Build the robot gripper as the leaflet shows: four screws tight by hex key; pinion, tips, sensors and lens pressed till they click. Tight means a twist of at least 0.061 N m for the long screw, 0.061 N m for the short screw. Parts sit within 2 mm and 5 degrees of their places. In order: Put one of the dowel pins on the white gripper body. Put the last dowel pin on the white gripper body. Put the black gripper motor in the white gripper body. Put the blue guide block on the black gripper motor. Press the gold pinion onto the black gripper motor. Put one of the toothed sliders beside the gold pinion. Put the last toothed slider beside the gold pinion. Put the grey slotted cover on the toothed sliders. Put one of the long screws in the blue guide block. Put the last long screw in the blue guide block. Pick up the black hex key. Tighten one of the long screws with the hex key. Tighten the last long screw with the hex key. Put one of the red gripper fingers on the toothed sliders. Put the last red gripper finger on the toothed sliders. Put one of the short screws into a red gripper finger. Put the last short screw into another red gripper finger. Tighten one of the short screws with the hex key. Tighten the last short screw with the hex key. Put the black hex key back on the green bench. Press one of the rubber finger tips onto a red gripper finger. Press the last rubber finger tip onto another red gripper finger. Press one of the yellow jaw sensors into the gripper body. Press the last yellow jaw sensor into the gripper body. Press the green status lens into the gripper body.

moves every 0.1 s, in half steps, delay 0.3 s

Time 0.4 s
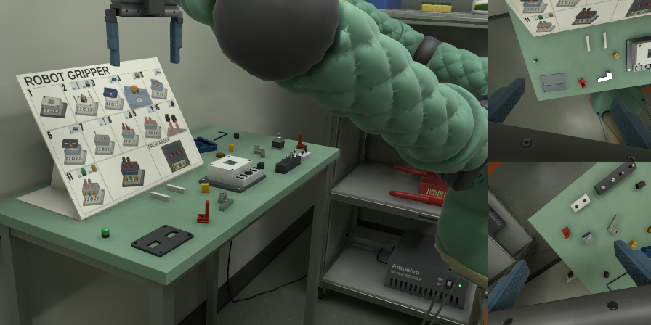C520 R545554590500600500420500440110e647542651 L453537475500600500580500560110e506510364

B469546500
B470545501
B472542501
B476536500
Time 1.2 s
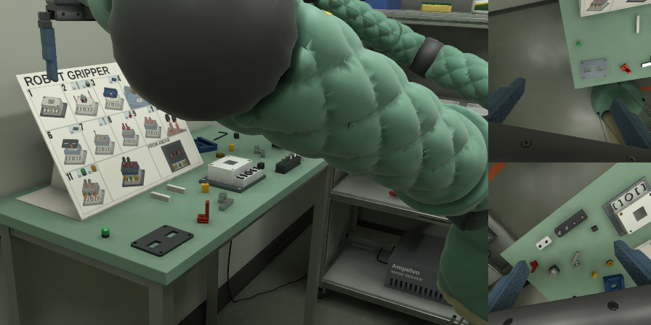C520 R532554554500600500420500440110e635543613 L440538438500600500580500560110e493509327

hold
hold
hold
hold
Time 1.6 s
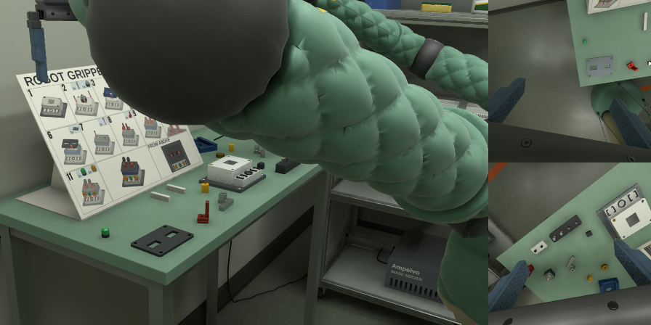C520 R532555552500600500420500439110e634543611 L440537437500600500580500561110e492509324

hold
hold
hold
hold
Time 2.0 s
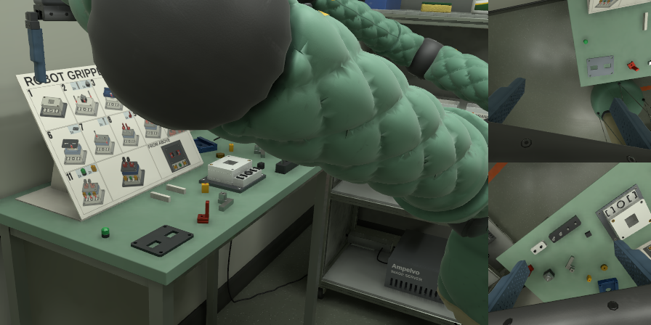C520 R531554551500600500421500439110e633542611 L439537435500600500580500561110e492510324

R502498497 L502498497
Re491500498 Le491500506
Re493498500 Le491496506
Re494498501 Le489494504
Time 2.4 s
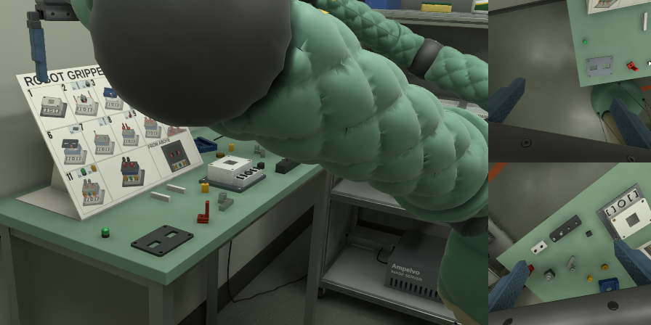C520 R531554551500600500420500439110e634542611 L439538436500600500580500561110e492510324

Re494500501 Le488494506
Re494496501 Le489492504
Re494496501 Le489492504
Re494494501 Le489490504
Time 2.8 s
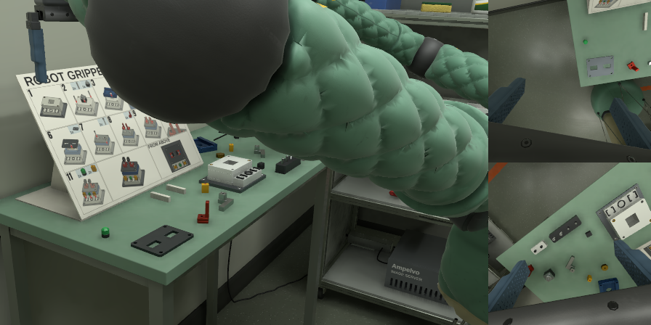C520 R531554551500600500420500439110e634541611 L439538436500600500580500561110e492508324

Re494494501 Le489488504
Re496492502 Le488486503
Re496490502 Le488484503
Re496490502 Le488482503
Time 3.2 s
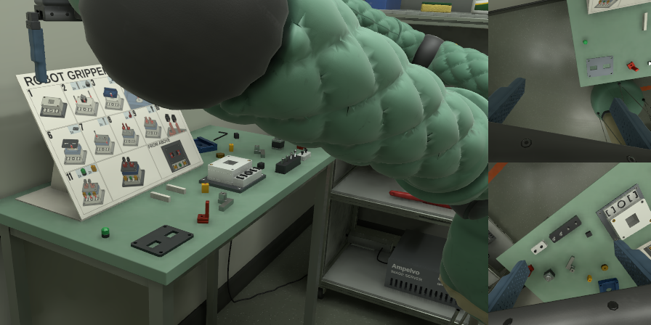C520 R531554551500600500421500439110e634539612 L439538436500600500580500561110e491506323

Re497490500 Le489482504
R503498500e497488500 Le489480504
Re497490500 L503498500e488482503
Re497488500 Le488478503
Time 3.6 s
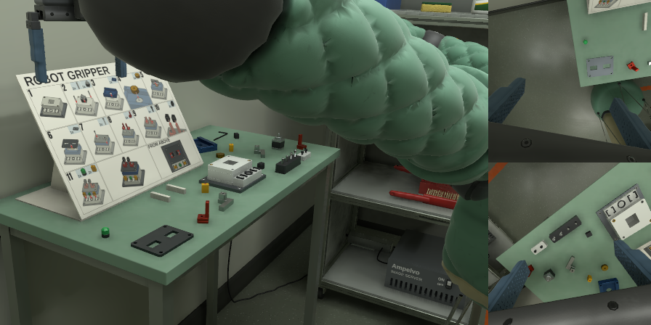C520 R531554551500600500421500439110e635536613 L439538436500600500580500561110e491501322

Re497488500 Le488478503
Re497486500 Le488474503
Re497486500 Le489472504
Re496488499 Le488476506
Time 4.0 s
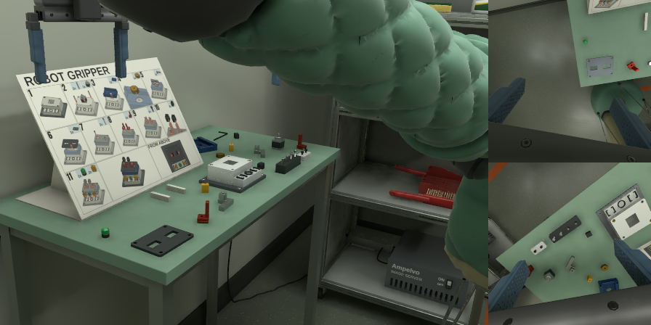C520 R531554551500600500420500439110e636532613 L439538436500600500580500561110e491495321

Re496488499 Le486480505
Re496486499 Le486476505
Re496486499 Le488472506
Re497486498 Le487476508
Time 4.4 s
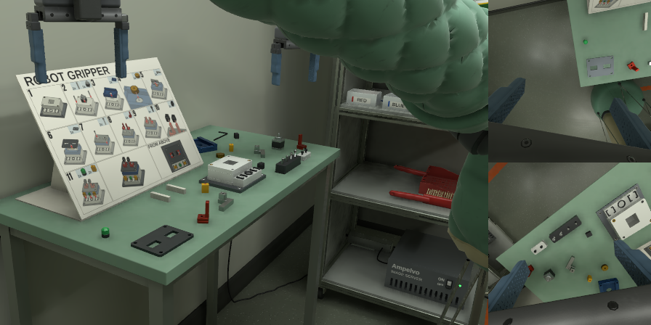C520 R531554551500600500420500439110e637529614 L439538436500600500580500561110e491487320

Re497488498 Le485482506
Re497488498 Le485480506
Re497486498 Le485476506
Re497486498 Le484476508
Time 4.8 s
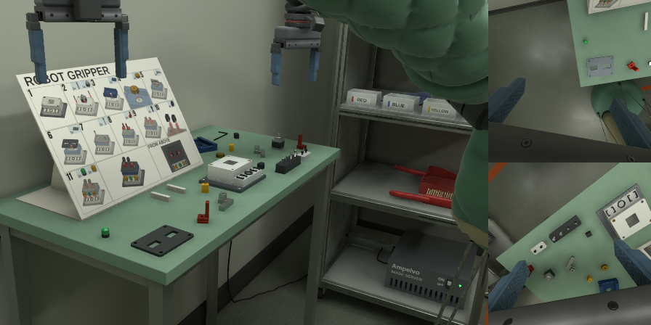C520 R531554551500600500420500439110e638525614 L439538436500600500580500561110e491480320

Re497486498 Le484476508
Re497484498 Le484476508
Re497484498 Le483478510
Re497486498 Le483478510
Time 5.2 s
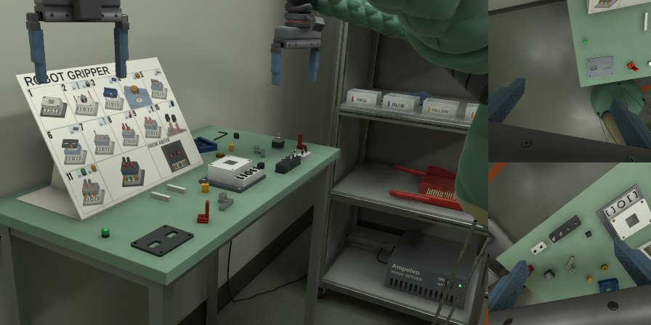C520 R531555551500600500421500439110e639521614 L439538436500600500580500561110e490472320

Re495486496 Le483480510
Re495486496 Le483484510
Re495486496 Le483486510
Re495488496 Le483488510
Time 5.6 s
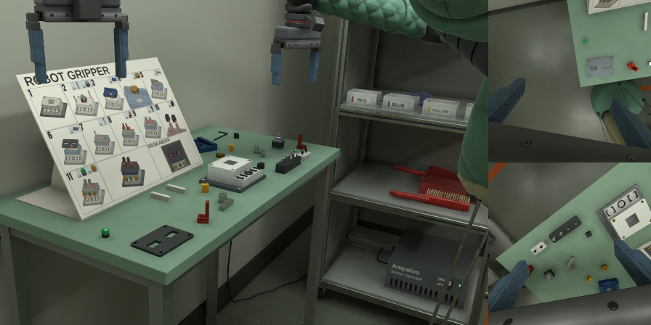C520 R531555551500600500421500439110e640517614 L439538436500600500580500561110e489464321

Re495488496 Le481488508
R503496500e496486495 Le480486510
Re496484495 Le480482510
Re496484495 L504496498e480482510
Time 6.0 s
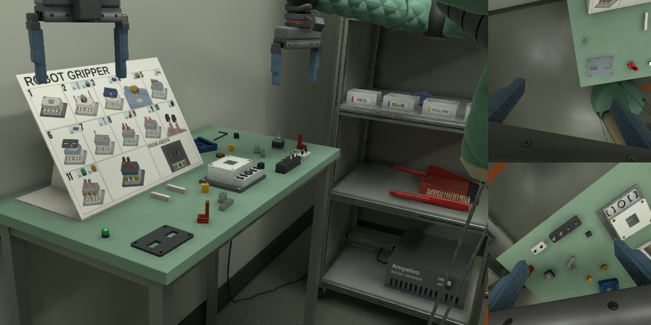C520 R531554551500600500420500439110e640514614 L439538436500600500580500561110e488458321

Re494486495 Le482486511
Re494488495 Le482492511
Re494490495 L503494500e483498510
Re494490495 Le483498510
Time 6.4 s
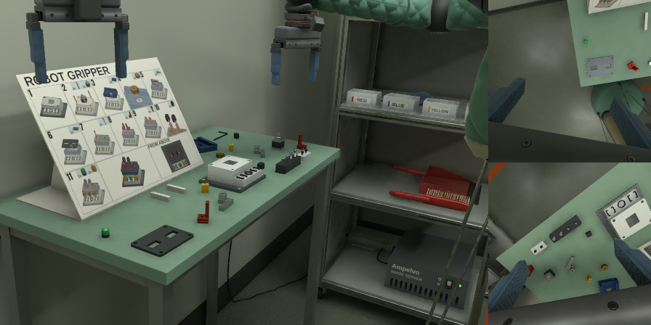C520 R531554551500600500420500439110e641509613 L439538436500600500580500561110e487451322

Re494494495 Le484502508
Re494494495 Le484504508
hold
R503494500e492496497 Le486508509
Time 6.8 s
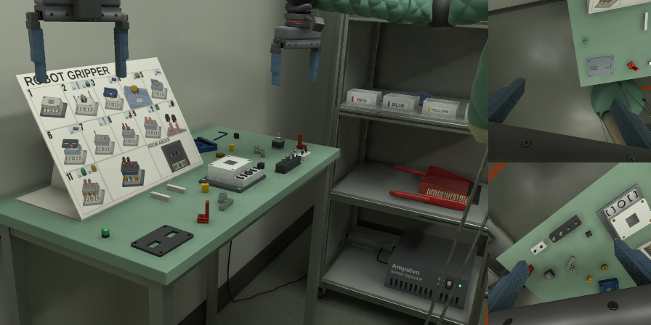C520 R531554551500600500420500439110e642507613 L439538436500600500580500561110e486447323

Re492496497
hold
hold
hold
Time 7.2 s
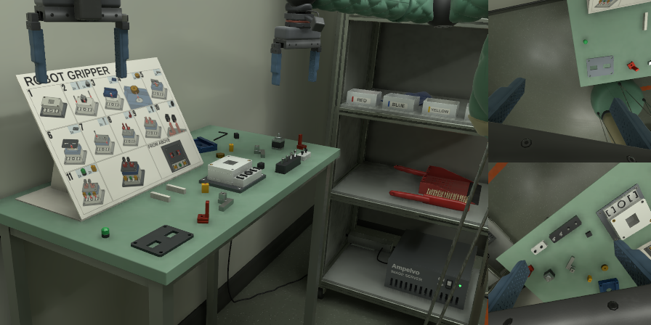C520 R531554551500600500420500439110e642505613 L439538436500600500580500561110e485445323

hold
hold
R503496512500506500460
R503500522500514500460
R502530521500528500460
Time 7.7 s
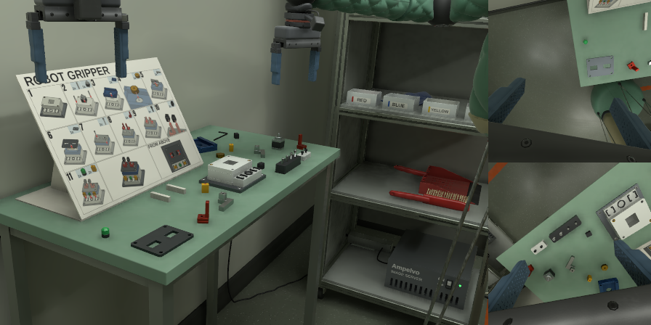C520 R531554551500600500420500439110e642505613 L439538436500600500580500561110e485445323

R502566514500544500460
R502592507500562500460
R501602506502574501460
R503604502500576503466
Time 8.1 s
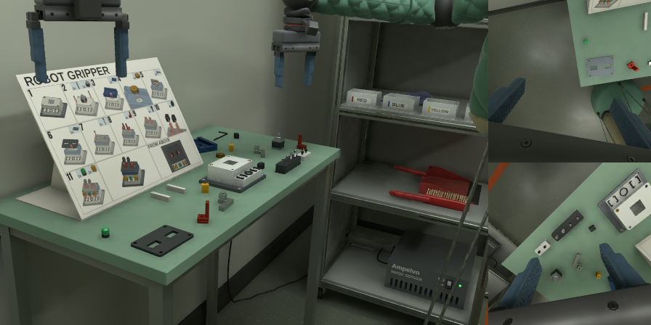C520 R531564556501600500407501463069e644510612 L439538436500600500580500561110e485445323

R504598501500570503500
R503582500502556501500
R503564500500538500500
R502548501500524500500
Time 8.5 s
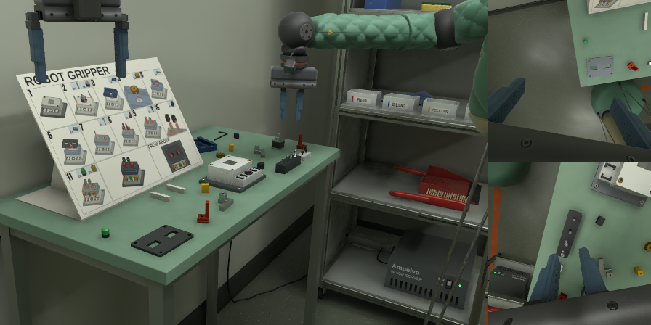C520 R531584556500600500401500511026e647525609 L439538436500600500580500561110e485445323

R503534500502514501500
R501516498
hold
hold
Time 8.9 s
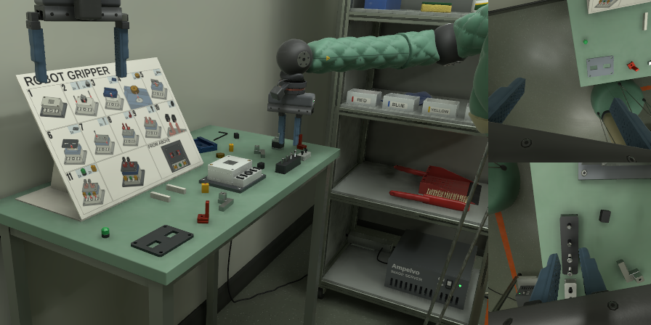C520 R531597556500600500405500532026e647532606 L439538436500600500580500561110e485445323

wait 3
R504494501
R506494499
hold
hold
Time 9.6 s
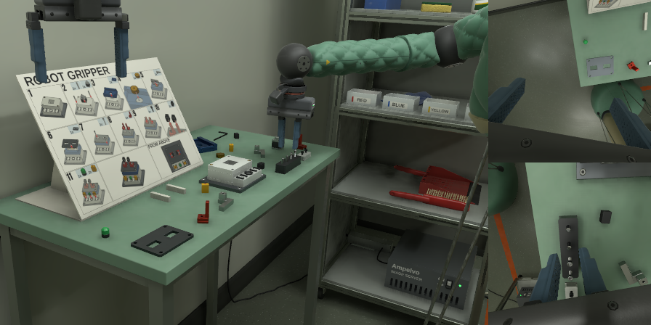C520 R531597556500600500405500532026e647533606 L439538436500600500580500561110e485445323

hold
R500506500
R500518500
R501528498
R501530498
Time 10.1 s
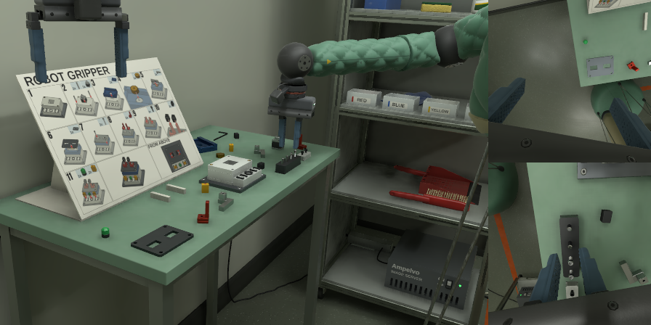C520 R531598556500600500405500532026e647533606 L439538436500600500580500561110e485445323

R503526500499500502500
R503518500
hold
R503500500
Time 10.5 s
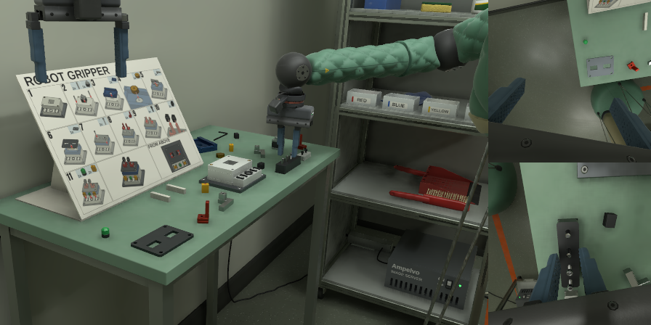C520 R531604556500600500405500532026e648536604 L439538436500600500580500561110e485445323

hold
hold
R503496500500500500475
hold
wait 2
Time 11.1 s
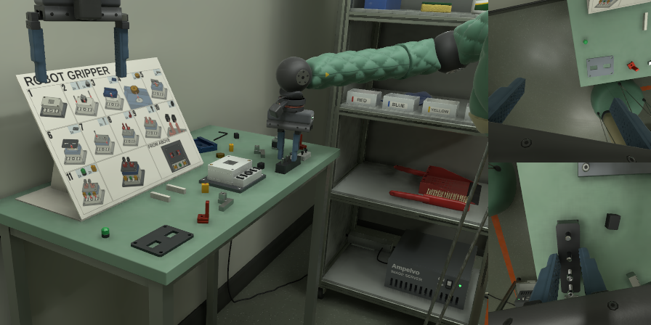C520 R531605556500600500405500532026e648536604 L439538436500600500580500561110e485445323

hold
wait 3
R503480500
R501458498
R493436490
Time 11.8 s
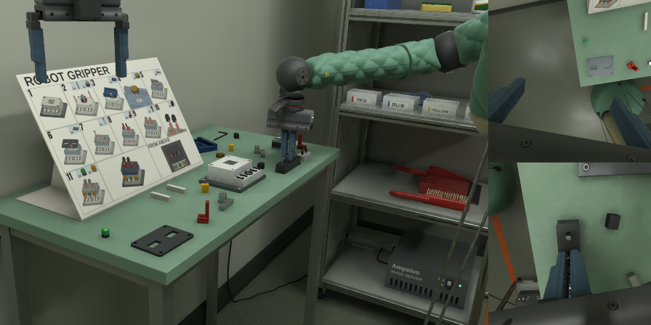C520 R531605556500600500405500532005e648536604 L439538436500600500580500561110e485445323

R479428474
R453442450500498500500
R431468429500496500500
R419486417500494500500
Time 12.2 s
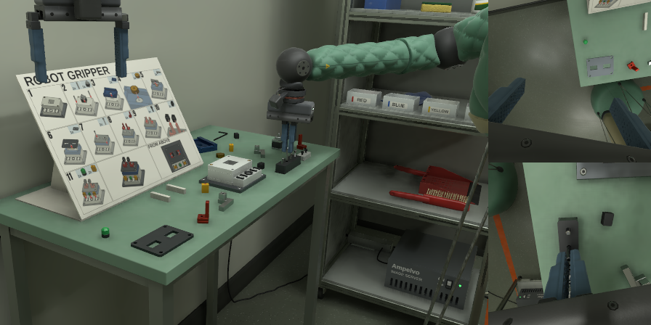C520 R529595555499600500405499532005e644532605 L439537436500600500580500561110e485445323

R417494413500494500500
R424496418500494500500e399514442
R429494425
R442498437500496503500
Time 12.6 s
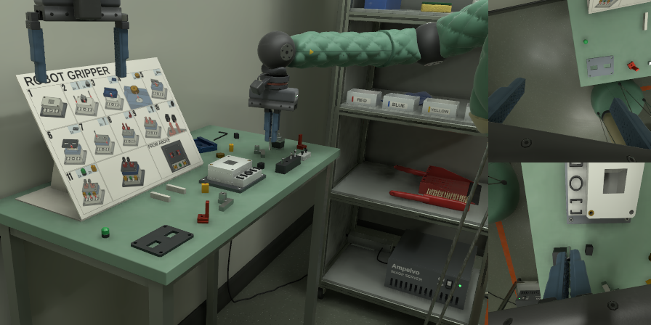C520 R514590539500600500404500529005e623532597 L439538436500600500580500561110e485445323

R457504451
R473512470
R488516486
R498510496
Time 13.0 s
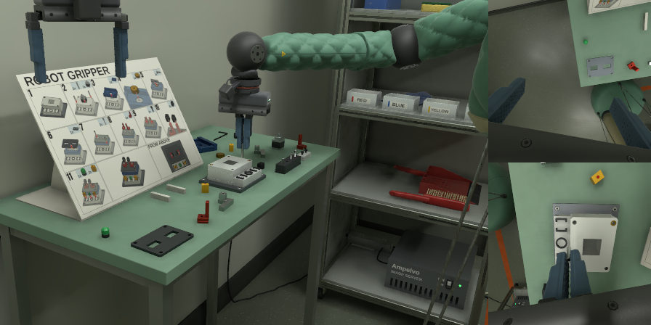C520 R499590524500600500403500526005e607533587 L439538436500600500580500561110e485445323

hold
hold
hold
hold
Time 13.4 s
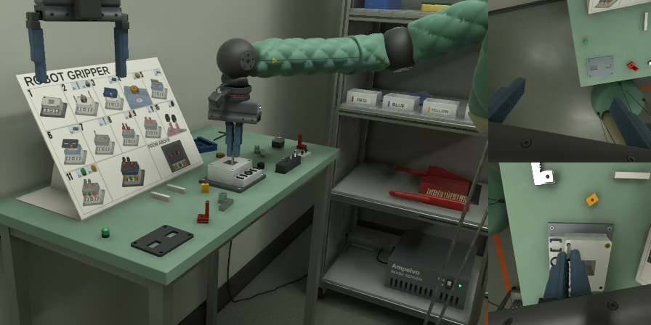C520 R496593521500600500403500526005e606534585 L439538436500600500580500561110e485445323

hold
R503498500
R504500498498500499500
R504502498
R503504500
R503506500
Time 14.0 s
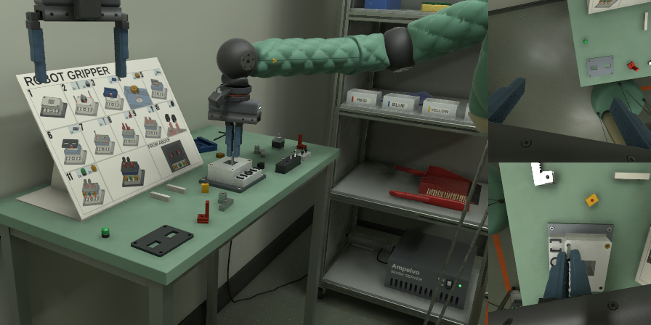C520 R496593521500600500403500526005e606534585 L439538436500600500580500561110e485445323

R503508500
R503508500
R503508500
R503510500
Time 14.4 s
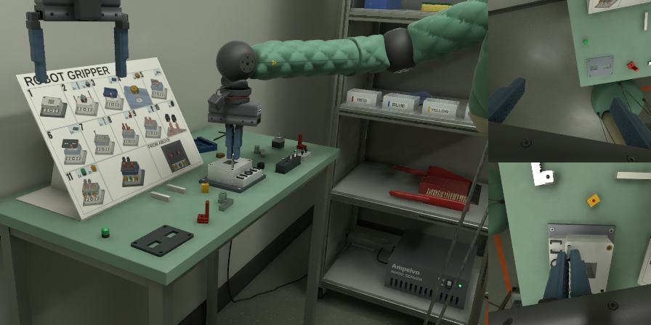C520 R496595521500600499403501526005e606535585 L439538436500600500580500561110e485445323

R503508500
R503504500
hold
hold
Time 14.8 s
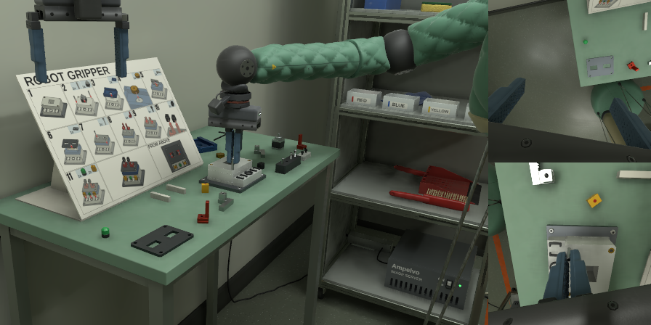C520 R496597521500600499403501526005e606536584 L439538436500600500580500561110e485445323

R503498500499500502521
hold
hold
hold
hold
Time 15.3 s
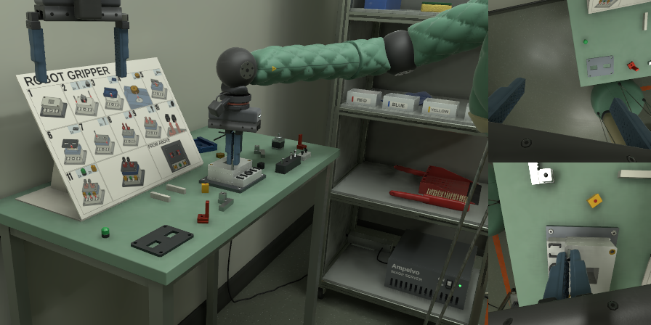C520 R496598521500600499403500526005e606537585 L439538436500600500580500561110e485445323

hold
R503492500
R503482500
R503474500
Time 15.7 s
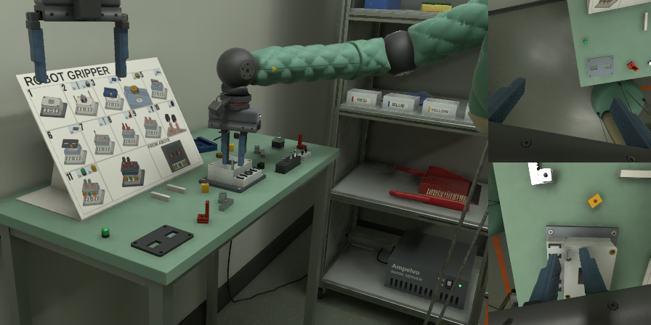C520 R496598521500600499403500526026e606537585 L439538436500600500580500561110e485445323

R503468500
R511464508
R526464522
R546472539
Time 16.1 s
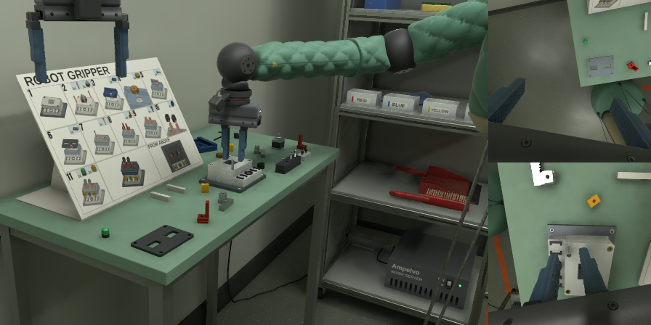C520 R496593521500600499403500526026e606535585 L439538436500600500580500561110e485445323

R564484558e557498537
R577492570501500498500e573500542
R582498574e579498541
R579504571
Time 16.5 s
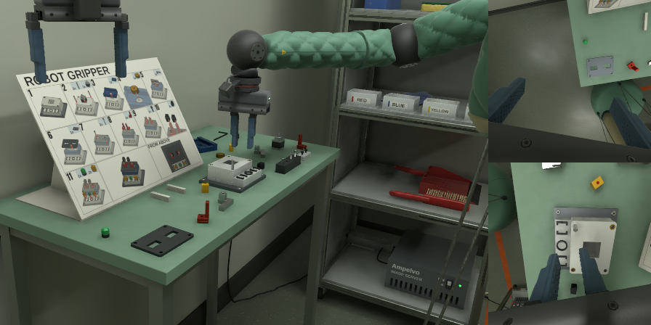C520 R507588531500600499403500526026e615532593 L439538436500600500580500561110e485445323

R574512568502500501500
R562520554
R544530538
R528532523
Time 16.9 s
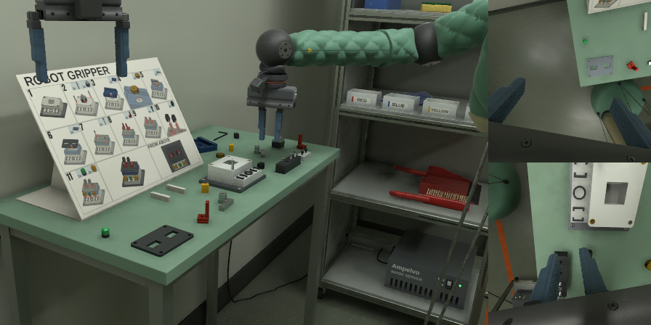C520 R521589545499600500403499526026e635531602 L439537436500600500580500561110e485445323

R513528512
R505518504
hold
hold
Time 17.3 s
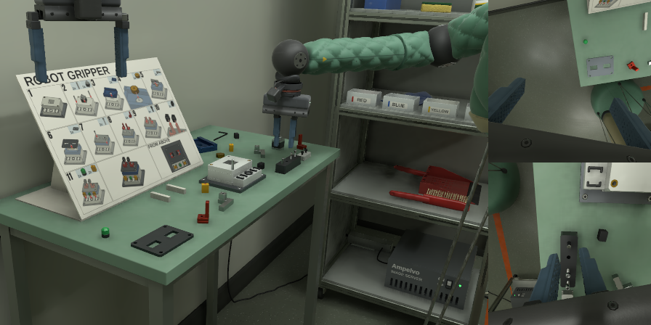C520 R528596551499600500403499526026e643533604 L439538436500600500580500561110e485445323

hold
R504508501
R503518500
R503526500
R501528498
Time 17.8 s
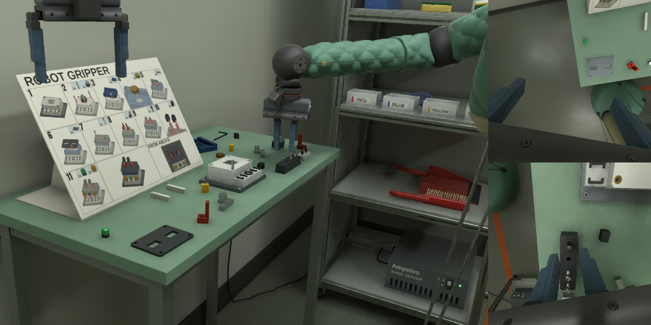C520 R528598551499600500403499526026e643534604 L439538436500600500580500561110e485445323

R503524500
R503516500
R502508501
hold
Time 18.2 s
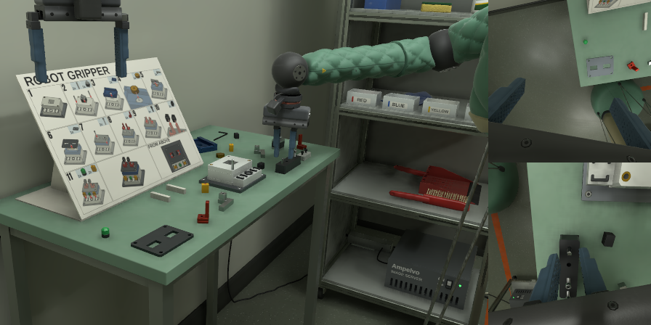C520 R528604551500600500403500526026e643536603 L439538436500600500580500561110e485445323

R503496500
hold
R503496500500500500474
hold
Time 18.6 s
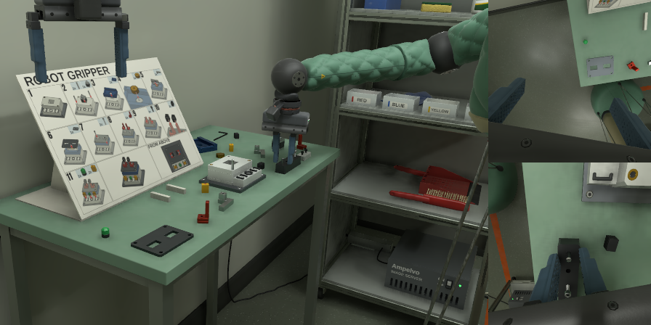C520 R528605551500600500403500526026e643537602 L439538436500600500580500561110e485445323

hold
hold
hold
hold
hold
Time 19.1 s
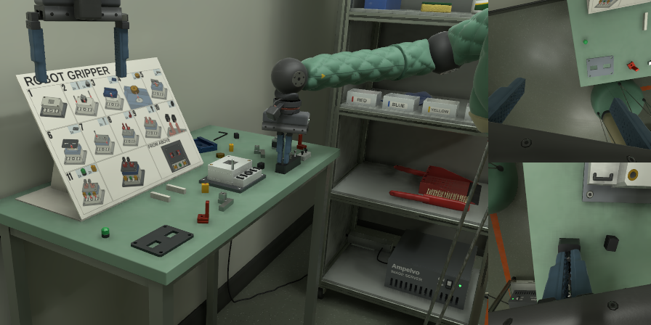C520 R528605551500600500403500526005e643537602 L439538436500600500580500561110e485445323

hold
R503480500
R500460500
R491438498
R474430495
R438446489
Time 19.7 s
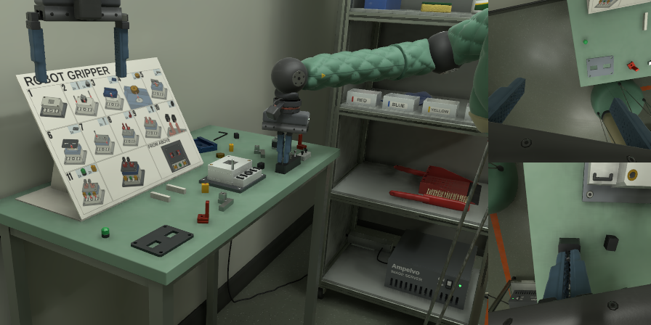C520 R528601551500600500403500526005e643535603 L439538436500600500580500561110e485445323

R406468485
R396484482
R400494483
R418500486
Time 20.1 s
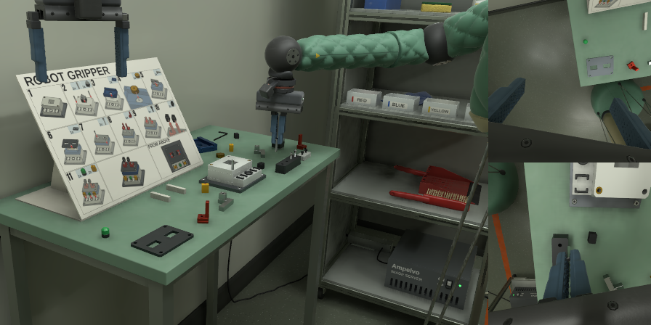C520 R518591549500600500403500526005e630530601 L439537436500600500580500561110e485445323

R438504489
R465510494
R485516496500498500500
hold
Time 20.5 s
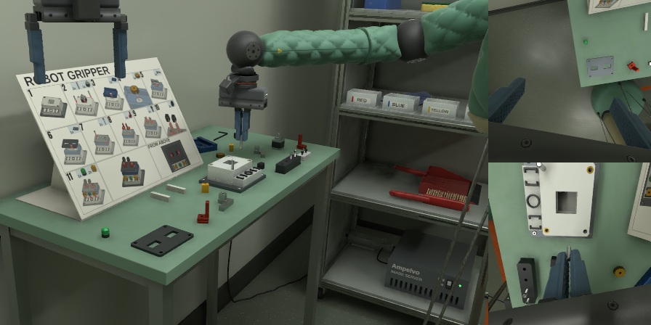C520 R497591546500600500403500526005e614529593 L439538436500600500580500561110e485445323

R501502498
hold
hold
hold
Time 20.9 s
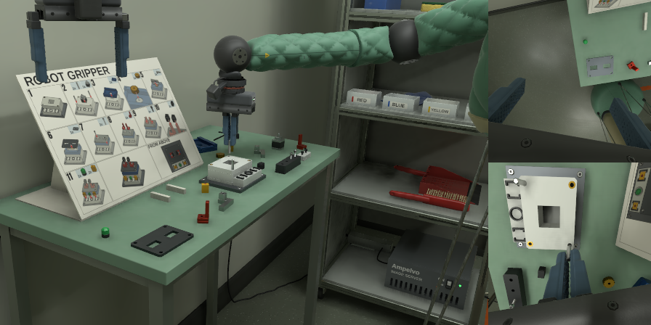C520 R493593545500600500403501525005e611530592 L439537436500600500580500561110e485445323

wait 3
R503498500
R502500501
R502502501
R503504500
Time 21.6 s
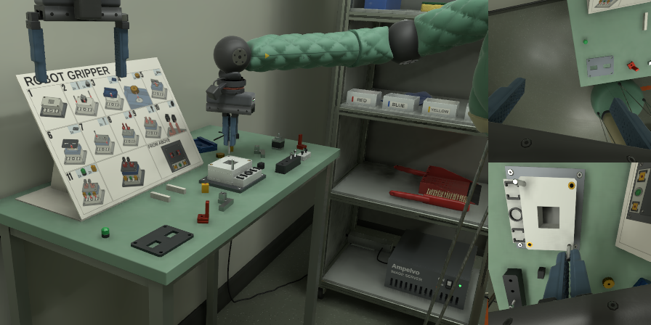C520 R493594545500600500403501525005e611530591 L439538436500600500580500561110e485445323

R503506500
R503506500e494516488
R503506500e494514488
R503506500
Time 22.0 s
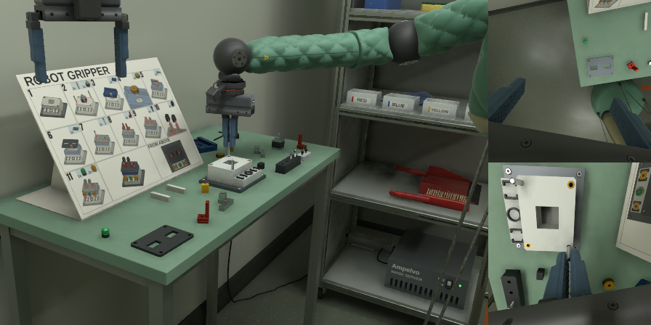C520 R493595546501600500403501525005e611530591 L439538436500600500580500561110e485445323

R503506500
R503506500
R503504500
hold
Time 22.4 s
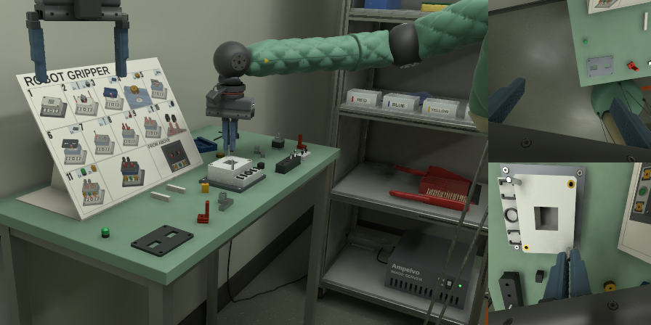C520 R493597546501600500403501525005e612532590 L439538436500600500580500561110e485445323

hold
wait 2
R503498500500500500537
hold
hold
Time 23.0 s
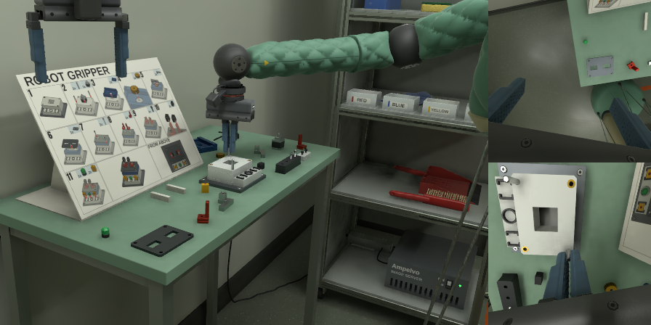C520 R493598546500600500403500525005e612532590 L439538436500600500580500561110e485445323

hold
hold
hold
R503492500
